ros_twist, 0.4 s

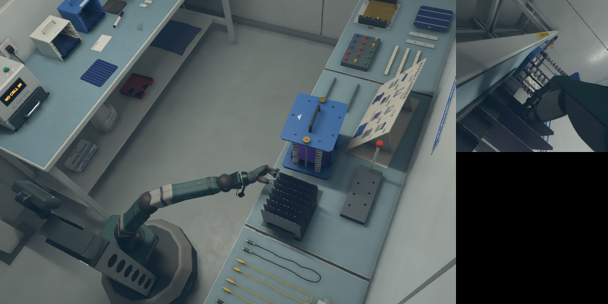R 479 -686 87, -6 -100 0, 100 -6 0, 0, tips 15 39 125, 24 51 126, 7 52 126. Base. Camera -183 -1012 1564, 41 34 -85, 42 -89 -16

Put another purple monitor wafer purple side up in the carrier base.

twist: {linear: {x: 0.000, y: 0.000, z: 0.020}, angular: {x: 0.00, y: 0.00, z: 0.00}}
gripper: {position: 0.000}
thumb: {thumb_x: 0.007, thumb_y: 0.043, thumb_z: -0.020}
index: {index_x: -0.005, index_y: -0.019, index_z: -0.008}
middle: {middle_x: 0.000, middle_y: -0.018, middle_z: -0.010}
cmd_vel: {linear: {x: 0.000, y: 0.000}, angular: {z: 0.000}}
